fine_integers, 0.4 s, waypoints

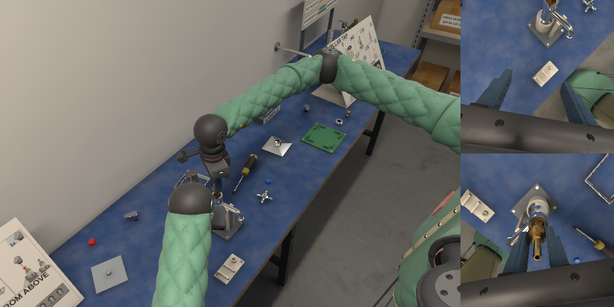R 701 135 189, -1 0 -100, 86 -51 0, 25. L 602 296 254, 23 -35 -91, -84 -54 0, 70. Base. Camera 231 652 965, 45 -57 -68, -80 -60 -3
70139,13480,18913,-27281,-15551,89,2450,60232,29621,25363,25295,-13802,5594,7007,0,0,0

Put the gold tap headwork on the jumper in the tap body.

70132,13331,18684,-27288,-15530,69,1798,60258,29529,25365,25293,-13805,5591,7007,1,3,4
